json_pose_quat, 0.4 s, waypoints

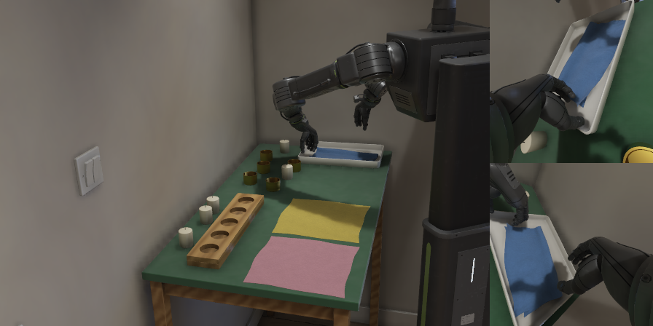R 500 -3 142, 0 0 -100, 100 -8 0, 43, tips 13 11 104, 17 67 105, 4 67 105, -10 67 102, -23 69 92. L 580 183 48, -3 11 -99, -34 93 12, 39, tips 12 -14 105, 18 -66 106, 3 -66 106, -10 -64 102, -23 -68 92. Base. Camera -1275 995 749, 90 -27 -35, -30 -95 -5
{"right": {"position": [0.500, -0.003, 0.142], "rotation": [0.000, -0.734, -0.680, 0.000], "gripper": 0.043, "thumb": [0.013, 0.011, 0.104], "index": [0.017, 0.067, 0.105], "middle": [0.004, 0.067, 0.105], "ring": [-0.010, 0.067, 0.102], "little": [-0.023, 0.069, 0.092]}, "left": {"position": [0.580, 0.183, 0.048], "rotation": [0.007, 0.174, -0.983, -0.059], "gripper": 0.039, "thumb": [0.012, -0.014, 0.105], "index": [0.018, -0.066, 0.106], "middle": [0.003, -0.066, 0.106], "ring": [-0.010, -0.064, 0.102], "little": [-0.023, -0.068, 0.092]}, "base": [0.000, 0.000, 0.000]}

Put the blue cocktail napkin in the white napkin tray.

{"right": {"position": [0.500, -0.002, 0.142], "little": [-0.023, 0.069, 0.091]}, "left": {"position": [0.577, 0.176, 0.134], "rotation": [0.001, 0.398, -0.917, -0.015], "gripper": 0.043, "thumb": [0.012, -0.012, 0.104], "index": [0.018, -0.068, 0.105], "middle": [0.003, -0.068, 0.106], "ring": [-0.010, -0.067, 0.102], "little": [-0.023, -0.069, 0.092]}}
